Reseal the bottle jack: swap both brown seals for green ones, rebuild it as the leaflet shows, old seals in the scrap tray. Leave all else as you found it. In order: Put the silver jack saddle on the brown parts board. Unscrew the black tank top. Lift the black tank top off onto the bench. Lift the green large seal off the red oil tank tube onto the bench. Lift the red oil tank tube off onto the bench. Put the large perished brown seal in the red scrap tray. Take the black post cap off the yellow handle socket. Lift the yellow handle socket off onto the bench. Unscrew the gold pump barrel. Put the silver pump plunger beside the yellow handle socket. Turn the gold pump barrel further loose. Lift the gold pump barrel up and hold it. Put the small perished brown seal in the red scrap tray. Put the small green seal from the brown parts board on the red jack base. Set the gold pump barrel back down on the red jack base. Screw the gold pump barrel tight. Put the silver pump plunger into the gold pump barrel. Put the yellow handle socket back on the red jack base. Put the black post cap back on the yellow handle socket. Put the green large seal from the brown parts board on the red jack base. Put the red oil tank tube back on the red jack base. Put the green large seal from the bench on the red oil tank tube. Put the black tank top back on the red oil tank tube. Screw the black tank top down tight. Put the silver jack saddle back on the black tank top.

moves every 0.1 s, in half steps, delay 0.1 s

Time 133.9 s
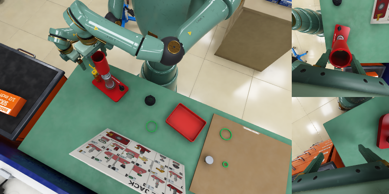C568 R404702384501600501581500441110e460665425 L450646353499600500438499422060e521609333

L502486501
hold
hold
hold
L510498487
L521500470
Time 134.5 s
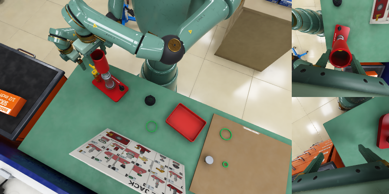C568 R404702384501600501581500441110e460665425 L450644353499600500438499422060e521607333

L533502451
L543502438
L546504432e547516465
L543508433
L532524444
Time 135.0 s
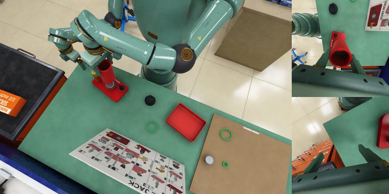C568 R404702383501600501581500441110e460665425 L458645340499600500438499422060e530609325

L519538454
L514548462
L514552462
L514554462
L514554460
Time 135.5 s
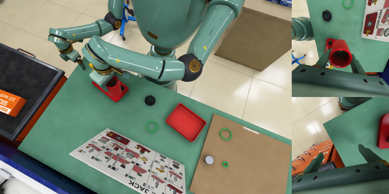C568 R404702384501600501581500441110e460665425 L464656327499600500438499422060e537618323

L515550459
L516548457
L518550458
L516552461
L511556474
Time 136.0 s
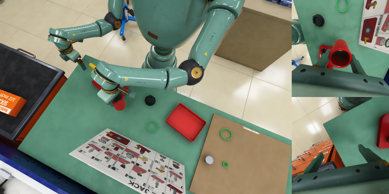C568 R404702383501600501581500441110e460665425 L468670316499600500438500422060e542627324

L504560486e499534517
L500560494
L500558496
L501546498500500500500
L500532500
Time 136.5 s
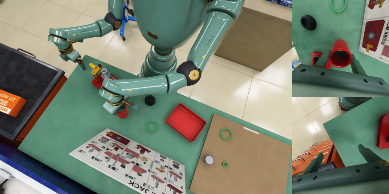C568 R404702383501600501581500441110e460665425 L469687311500600500438499422060e542635328

L499514502
hold
hold
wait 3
L499494502
hold
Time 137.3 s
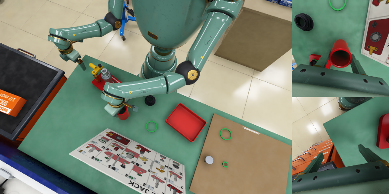C568 R404702383501600501581500441110e460665425 L469692311500600500438500422060e542637329

hold
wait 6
L500498500
hold
L500500500
L500502500
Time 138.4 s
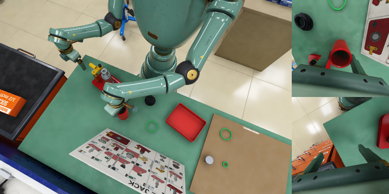C568 R404702383501600501581500441110e460665425 L469692311500600500438500422060e541636329

L498506499
L498504499
L500502500
L500500500
hold
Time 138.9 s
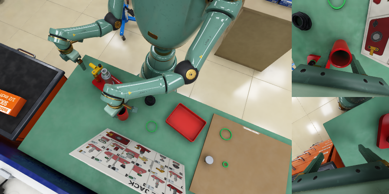C568 R404702383501600501581500441110e460665425 L469694311500600500438500422060e541637330

hold
hold
L502498501
hold
hold
L501500503
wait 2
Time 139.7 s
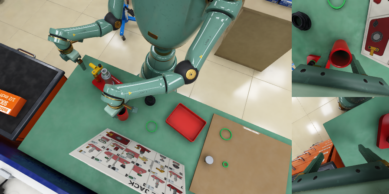C568 R404702384501600501581500441110e460665425 L469694311499600500438500422060e541637330

L502502501500500500514
hold
hold
hold
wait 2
L499490502
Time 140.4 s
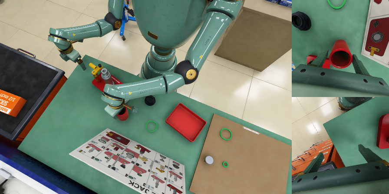C568 R404702384501600501581500441110e460665425 L469694311499600500438499422074e541637330

L499480502
L502468501
L504460502
L502456501
L500458500
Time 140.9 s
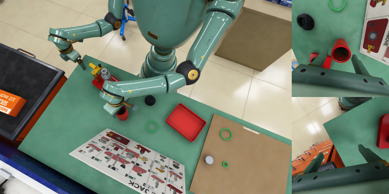C568 R404702384501600501581500441110e460665425 L469687311499600500438499422074e542635328

L500464500
L500474500
L500486500
hold
hold
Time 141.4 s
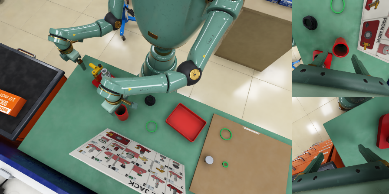C568 R404702384501600501581500441110e460665425 L469681311499600500438499422074e542632326

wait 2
L503496508497506501500
L505492515493512501500
L510488524490518502500
L512486529488524502494
L513486531488526504500
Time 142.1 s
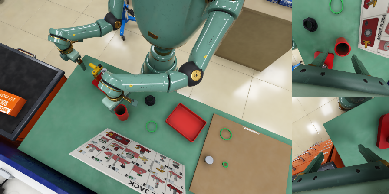C568 R404702384501600501581500441110e460665425 L470679314498600496432495427074e544634326

L511486531488526504500
L511484531486526503500
L511482531486526503500
L511482531488526504500
L513484531488526504500
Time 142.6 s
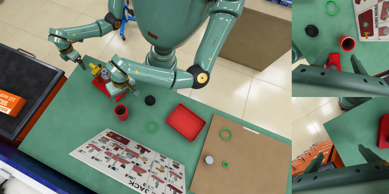C568 R404702384501600501581500441110e460665425 L473676322492598484417485446068e550636324

L513484531486526503500
L510484532486526503500
L510486532488526504500
L511486531488526504500
L513484531486528503500
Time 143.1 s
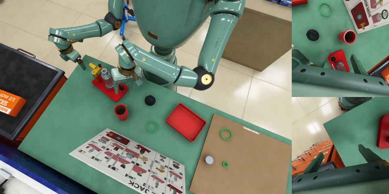C568 R404702384501600501581500441110e460665425 L477672331484595475408476470068e555637323

L509484530486526503500e507508503
L498494532483524499500
L489508532479522498500
L484514532477522497500
L484514532477522497500
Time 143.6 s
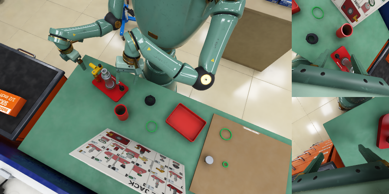C568 R404702384501600501581500441110e460665425 L479671339476591465404473495068e555639324

L484512532477522499500
L486514533477522499500
L484514532477522497500
L484512532476522496500
L484510532475522498500
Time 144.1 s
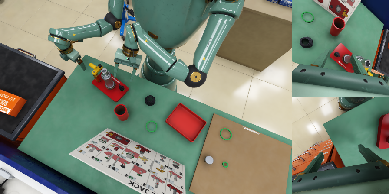C568 R404702384501600501581500441110e460665425 L475675347470583452405477520068e549642329

L484510532477522499500
L484510532477522497500
L485512531477520497500
L478518528479516498500
L470522524484514498500
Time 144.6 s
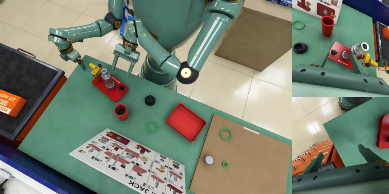C568 R404702384501600501581500441110e460665425 L471679355461572442411486542068e543643333

L469524522486512496500
L469524522484512496500
L468526524484510498500
L469524522486510498500
L472528504
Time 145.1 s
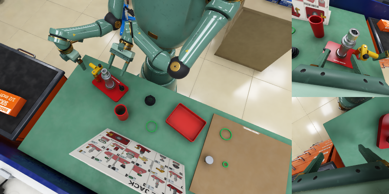C568 R404702384501600501581500441110e460665425 L463686360457564436415496553068e534643340

L477532482498504499500
L481536473
L484536472
L487528479
L489518485500500500500
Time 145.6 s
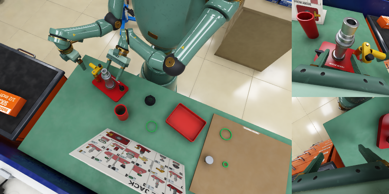C568 R404702383501600501581500441110e460665425 L457695356455562435417499556068e530641341

L495508491
hold
hold
hold
hold
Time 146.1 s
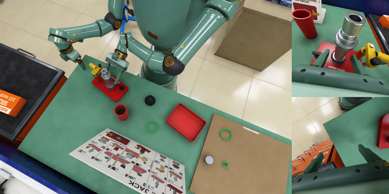C568 R404702384501600501581500441110e460665425 L456697354455562435417499556068e530640341

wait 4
L498506499
L497512497
L497520497
L496526494
L496528494
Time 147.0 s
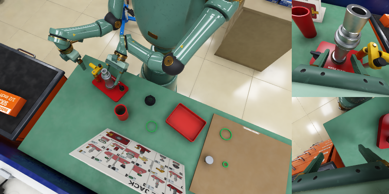C568 R404702384501600501581500441110e460665425 L455700353455562435417499556068e530641342

L496528494
L496526494
L498526495
L500520496
L499514497
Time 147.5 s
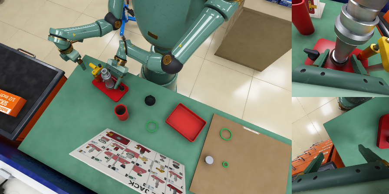C568 R404702384501600501581500441110e460665425 L454708351455562435417499556068e529642344

hold
L500502500
hold
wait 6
L502502501501500498493
hold
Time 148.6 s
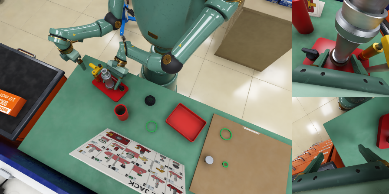C568 R404702384501600501581500441110e460665425 L454709351455561435417498556068e529643344

hold
L500502500500500500493
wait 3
L500502500500500500493
L500502500500500500504
hold
hold
